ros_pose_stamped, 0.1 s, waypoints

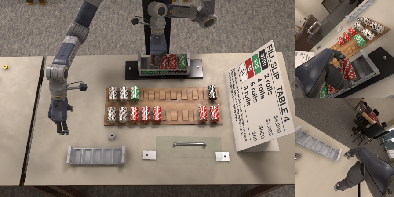R 613 -385 151, 0 0 -100, 99 -14 0, 90, tips 14 -6 124, 24 99 126, 6 99 125, -10 40 66, -21 39 59. L 273 -15 113, 0 0 -100, -100 -1 0, 61, tips 15 -9 125, 24 -84 125, 7 -85 125, -10 -42 56, -22 -42 51. Base. Camera 1061 -5 1303, -43 -3 -90, -1 100 -3
right_pose: {position: {x: 0.6135, y: -0.3848, z: 0.1511}, orientation: {x: -0.754, y: -0.657, z: -0.002, w: 0.001}}
right_gripper: {position: 0.0900}
right_thumb: {thumb_x: 0.0145, thumb_y: -0.0058, thumb_z: 0.1244}
right_index: {index_x: 0.0238, index_y: 0.0990, index_z: 0.1257}
right_middle: {middle_x: 0.0062, middle_y: 0.0994, middle_z: 0.1255}
right_ring: {ring_x: -0.0099, ring_y: 0.0402, ring_z: 0.0660}
right_little: {little_x: -0.0213, little_y: 0.0388, little_z: 0.0593}
left_pose: {position: {x: 0.2732, y: -0.0148, z: 0.1128}, orientation: {x: -0.711, y: 0.703, z: -0.001, w: 0.002}}
left_gripper: {position: 0.0605}
left_thumb: {thumb_x: 0.0151, thumb_y: -0.0091, thumb_z: 0.1246}
left_index: {index_x: 0.0244, index_y: -0.0844, index_z: 0.1253}
left_middle: {middle_x: 0.0066, middle_y: -0.0848, middle_z: 0.1251}
left_ring: {ring_x: -0.0100, ring_y: -0.0421, ring_z: 0.0562}
left_little: {little_x: -0.0217, little_y: -0.0417, little_z: 0.0509}
base: {forward: 0.0000, left: 0.0000, turn_left: 0.000}

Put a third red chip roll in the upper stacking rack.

right_pose: {position: {x: 0.6135, y: -0.3853, z: 0.1511}, orientation: {x: -0.754, y: -0.657, z: -0.002, w: 0.001}}
right_gripper: {position: 0.0907}
right_thumb: {thumb_x: 0.0145, thumb_y: -0.0066, thumb_z: 0.1243}
right_index: {index_x: 0.0237, index_y: 0.0998, index_z: 0.1257}
right_middle: {middle_x: 0.0061, middle_y: 0.1000, middle_z: 0.1254}
right_ring: {ring_x: -0.0099, ring_y: 0.0402, ring_z: 0.0658}
right_little: {little_x: -0.0214, little_y: 0.0398, little_z: 0.0580}
left_pose: {position: {x: 0.2737, y: -0.0145, z: 0.1008}, orientation: {x: -0.707, y: 0.707, z: 0.001, w: 0.000}}
left_gripper: {position: 0.0461}
left_thumb: {thumb_x: 0.0181, thumb_y: -0.0331, thumb_z: 0.1216}
left_index: {index_x: 0.0224, index_y: -0.0712, index_z: 0.1244}
left_middle: {middle_x: 0.0061, middle_y: -0.0735, middle_z: 0.1232}
left_ring: {ring_x: -0.0100, ring_y: -0.0431, ring_z: 0.0552}
left_little: {little_x: -0.0210, little_y: -0.0409, little_z: 0.0515}
base: {forward: 0.0001, left: 0.0000, turn_left: 0.001}
